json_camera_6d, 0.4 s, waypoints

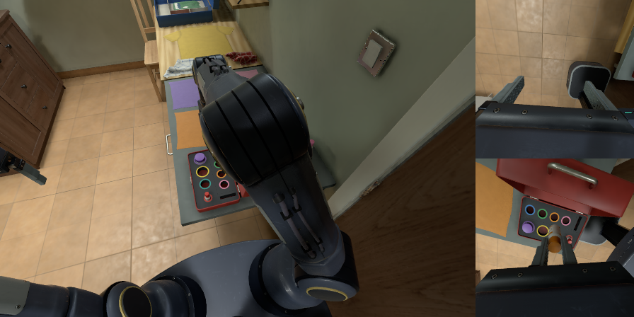R -62 -69 652, 0 57 82, 61 65 -46, 21. L -560 66 513, 0 57 82, 97 -21 15, 110. Base. Head -15 55. Camera 1533, 0 -57 -82
{"right": {"position": [-0.062, -0.069, 0.652], "rotation": [0.795, -0.495, 0.349, 0.606, 0.652, -0.455], "gripper": 0.021}, "left": {"position": [-0.560, 0.066, 0.513], "rotation": [-0.261, -0.791, 0.553, 0.965, -0.215, 0.149], "gripper": 0.110}, "base": [0.000, 0.000, 0.000], "head": [-0.264, 0.961]}

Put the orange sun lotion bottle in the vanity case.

{"right": {"position": [-0.066, -0.003, 0.744], "rotation": [0.962, -0.220, 0.159, 0.271, 0.790, -0.550], "gripper": 0.000}, "left": {"position": [-0.560, 0.066, 0.513], "rotation": [-0.261, -0.792, 0.552, 0.965, -0.214, 0.150], "gripper": 0.110}, "base": [0.000, 0.000, 0.000], "head": [-0.264, 0.961]}
